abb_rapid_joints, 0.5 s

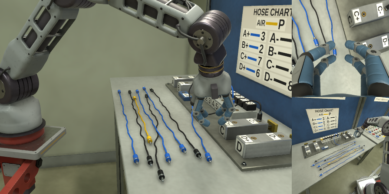R joints 105 40 72 23 68 -30, 224 -675 123, 34 -12 -93, 9 -98 16, 20, tips 18 -18 146, 18 18 146, -18 18 147, -18 -18 146. Torso joints 330. Base. Camera -469 -620 402, 93 18 -32, 19 -98 0
MoveAbsJ [104.8,39.9,72.0,23.1,68.0,-30.5], vmax, fine, tool0;
g_MoveTo 20.1;
Set_thumb [18.3,-18.2,146.4];
Set_index [18.4,17.9,146.3];
Set_middle [-18.4,17.7,146.8];
Set_ring [-18.4,-18.4,146.2];
Set_torso [330.0];
Set_base [0.0,0.0,0.0];

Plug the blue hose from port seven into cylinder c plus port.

MoveAbsJ [100.7,43.8,69.8,0.3,65.9,-21.3], vmax, fine, tool0;
g_MoveTo 20.2;
Set_thumb [18.3,-18.7,146.2];
Set_index [18.4,17.7,146.5];
Set_middle [-18.4,17.6,146.9];
Set_ring [-18.4,-18.6,146.3];
